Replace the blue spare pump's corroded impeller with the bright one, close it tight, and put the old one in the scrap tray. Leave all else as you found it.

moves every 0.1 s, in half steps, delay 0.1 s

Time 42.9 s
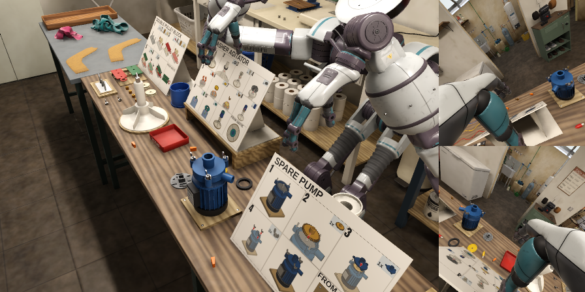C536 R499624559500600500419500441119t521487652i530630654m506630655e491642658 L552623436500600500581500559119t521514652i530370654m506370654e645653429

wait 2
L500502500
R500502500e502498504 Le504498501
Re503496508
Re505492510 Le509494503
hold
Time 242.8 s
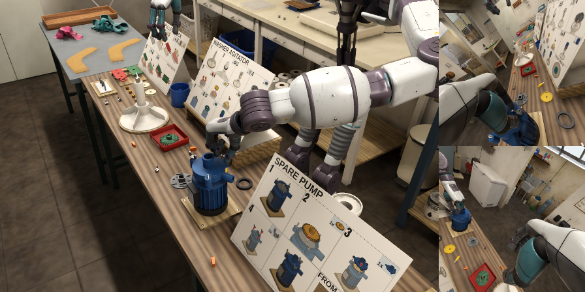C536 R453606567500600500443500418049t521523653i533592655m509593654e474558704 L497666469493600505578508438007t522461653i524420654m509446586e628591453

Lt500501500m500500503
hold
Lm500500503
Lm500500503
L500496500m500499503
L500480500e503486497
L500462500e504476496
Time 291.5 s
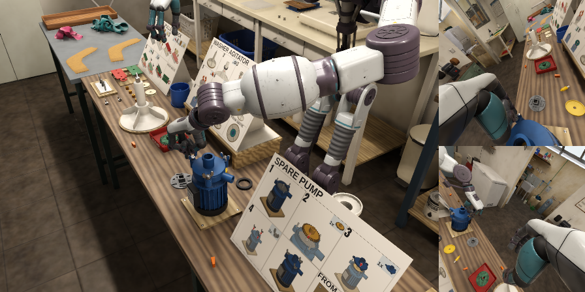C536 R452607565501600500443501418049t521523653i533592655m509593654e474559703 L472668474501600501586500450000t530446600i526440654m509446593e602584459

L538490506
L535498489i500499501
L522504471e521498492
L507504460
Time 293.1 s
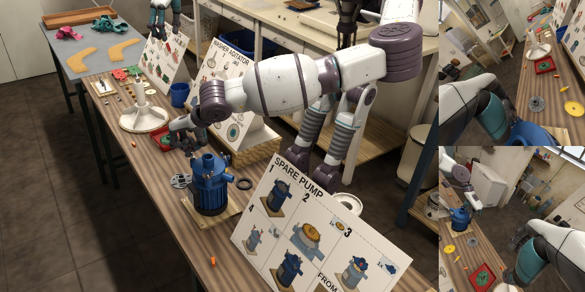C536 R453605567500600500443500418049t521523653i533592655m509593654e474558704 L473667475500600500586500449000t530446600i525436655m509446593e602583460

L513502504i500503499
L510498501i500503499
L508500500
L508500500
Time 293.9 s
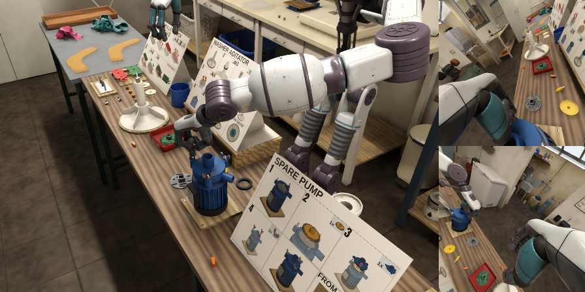C536 R452606567500600500443500418049t521523653i533592655m509593654e474558704 L475667475500600500586500449000t530445600i525436655m509446593e605583459

L508498497
Li501505498
Li501507498
hold
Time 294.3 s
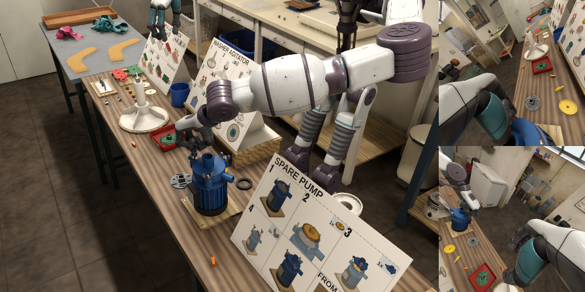C536 R452606567500600500443500418049t521523653i533592655m509593654e474558704 L476667475500600500586500449000t530446600i526439654m509446593e606583458

Li501505498
L501500499i501505498
L507500496i501505498
L511498491i501507498
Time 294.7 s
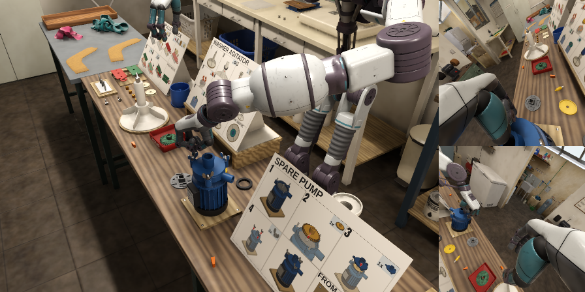C536 R452606567500600500443500418049t521523653i533592655m509593654e474558704 L476667475500600500586500449000t530446600i526441653m509446593e606583458

L510498493
hold
Li500504499
Li500503499
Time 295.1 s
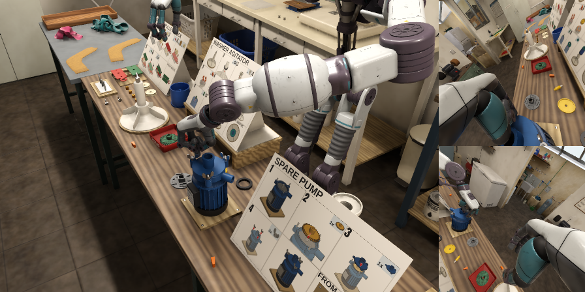C536 R453605567500600500443500418049t521523653i533592655m509593654e474558704 L478667474500600500586500449000t530446600i526443653m509446593e607583458

L501502496i500501499
L505502486
L509500476
L502500472i500501500
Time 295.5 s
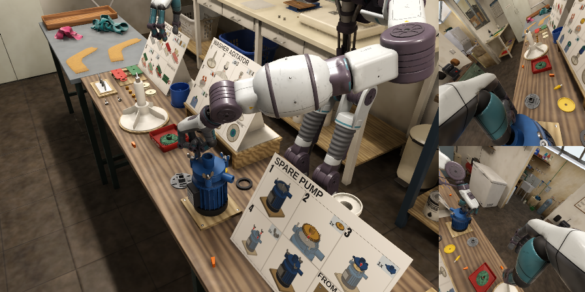C536 R452606567500600500443500418049t521523653i533592655m509593654e474558704 L478667473500600500586500449000t530447600i526442653m509446593e608584458

L492500473
L487500482e486498503
L487500488
L490500493i500499500
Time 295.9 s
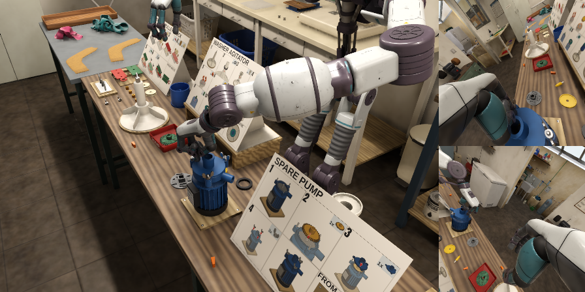C536 R453605567500600500443500418049t521523653i533592655m509593654e474558704 L478667468500600500586500449000t530447600i526442653m509446593e607585458

hold
Li499498500
L497498500
Li499498501
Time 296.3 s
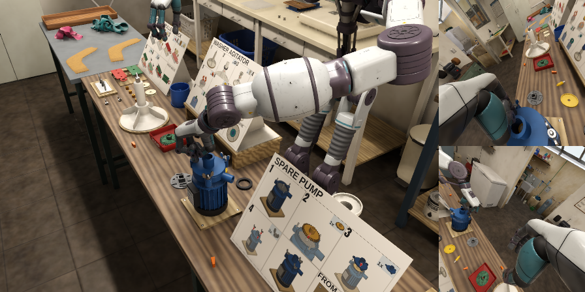C536 R453605567500600500443500418049t521523653i533592655m509593654e474558704 L477667468500600500586500449000t530447600i526442653m509446593e606584458

L493498499i499497501
L491498497
L493500499
Li499497501
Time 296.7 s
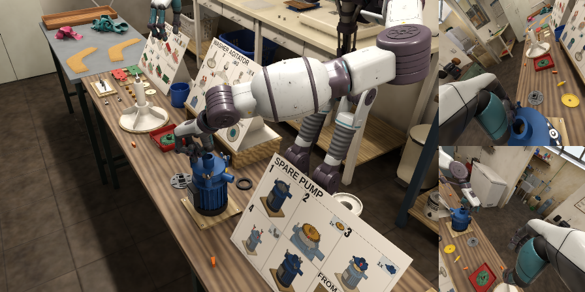C536 R453605567500600500443500418049t521523653i533592655m509593654e474558704 L476667467500600500586500449000t530446600i526442653m509446593e605585458

hold
hold
hold
L492502500i499496501
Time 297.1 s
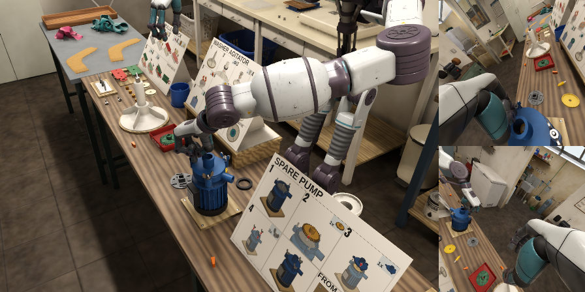C536 R453605567500600500443500418049t521523653i533592655m509593654e474558704 L476667467500600500586500449000t530446600i526441653m509446593e605585458

L489502500
L490500499
L494500500i499496501
hold
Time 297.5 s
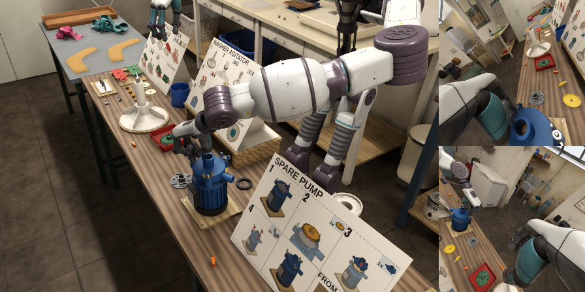C536 R453606567500600500443500418049t521523653i533592655m509593654e474558704 L475667467500600500586500449000t530446600i526441653m509446593e604585459

Li499495501
L497500503
L494500503
L490500505i499495502
hold
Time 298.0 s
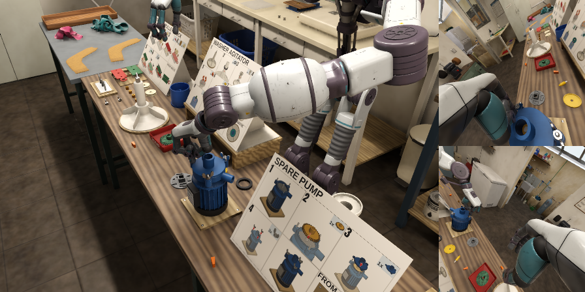C536 R453605567500600500443500418049t521523653i533592655m509593654e474558704 L475667467500600500586500449000t530446600i526441653m509446593e604585459

L494500503
Li499497501
hold
hold
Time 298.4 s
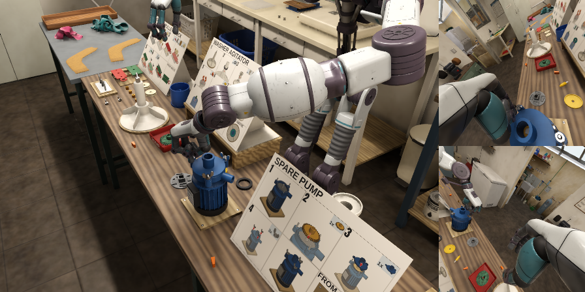C536 R453606567500600500443500418049t521523653i533592655m509593654e474558704 L474667467500600500586500449000t530446600i526440654m509446593e603585459

L493500504i499497501
L487500507
L487500507
hold
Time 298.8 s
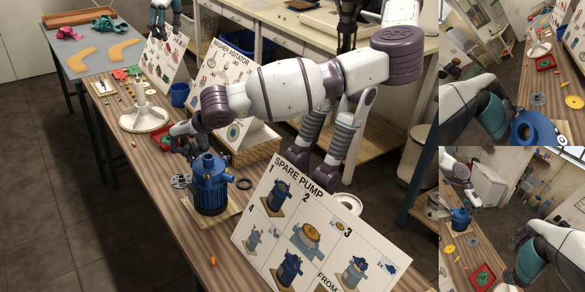C536 R453605567500600500443500418049t521523653i533592655m509593654e474558704 L473667467500600500586500449000t530446600i526439654m509446593e602585459

hold
Li499498500
L499500504i499499500
L490500513i500499500
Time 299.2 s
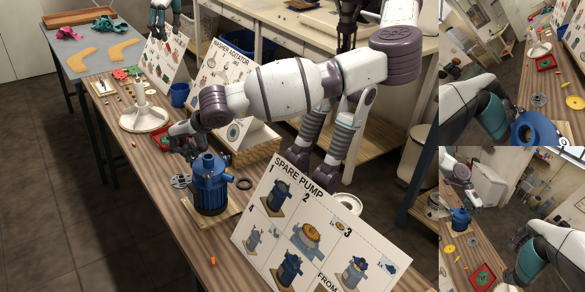C536 R453605567500600500443500418049t521523653i533592655m509593654e474558704 L472667468500600500586500450000t530445600i526440654m509446593e602586460

L486502523i499495502
L491502530
L501500528
L508498521i500501500e506488497
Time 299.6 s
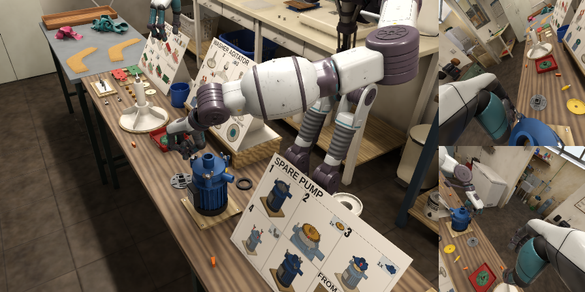C536 R452606567500600500443500418049t521523653i533592655m509593654e474558704 L471668472500600500586500449000t530445600i525435655m509446593e600586460

L510498512i500502499
Li500504499
Li501506498
L503502500i501507498
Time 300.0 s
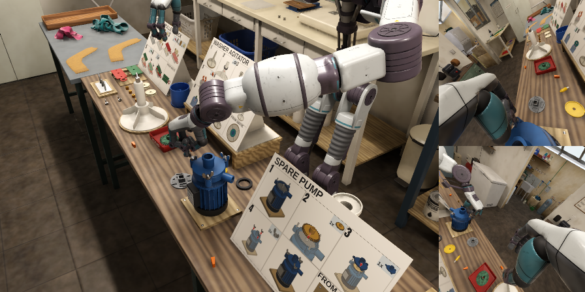C536 R452606567500600500443500418049t521523653i533592655m509593654e474558704 L472667474500600500586500450000t530445600i525434655m509446593e601584460

Li501506498
Li501506498
L507500501i501507498
L510500504i501509497
